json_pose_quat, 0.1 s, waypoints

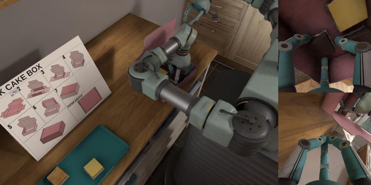R 502 -321 1013, 14 80 -58, 10 58 81, 0, tips 0 -3 146, 2 7 147, -8 4 146. L 399 -88 891, 0 -1 -100, 99 -11 0, 64, tips 0 34 147, 37 -22 147, -37 -21 147. Base. Camera 103 619 1686, 37 -50 -78, -79 -61 1
{"right": {"position": [0.502, -0.321, 1.013], "rotation": [0.040, 0.078, 0.887, 0.454], "gripper": 0.000, "thumb": [0.000, -0.003, 0.146], "index": [0.002, 0.007, 0.147], "middle": [-0.008, 0.004, 0.146]}, "left": {"position": [0.399, -0.088, 0.891], "rotation": [0.004, 0.746, 0.666, -0.005], "gripper": 0.064, "thumb": [0.000, 0.034, 0.147], "index": [0.037, -0.022, 0.147], "middle": [-0.037, -0.021, 0.147]}, "base": [0.000, 0.000, 0.000]}

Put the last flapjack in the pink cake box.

{"right": {"gripper": 0.033, "thumb": [0.000, 0.020, 0.130], "index": [-0.026, -0.015, 0.120], "middle": [0.022, -0.012, 0.122]}, "left": {"position": [0.401, -0.086, 0.895], "rotation": [0.064, 0.742, 0.663, -0.071], "index": [0.038, -0.022, 0.147]}, "base": [0.001, 0.000, 0.000]}
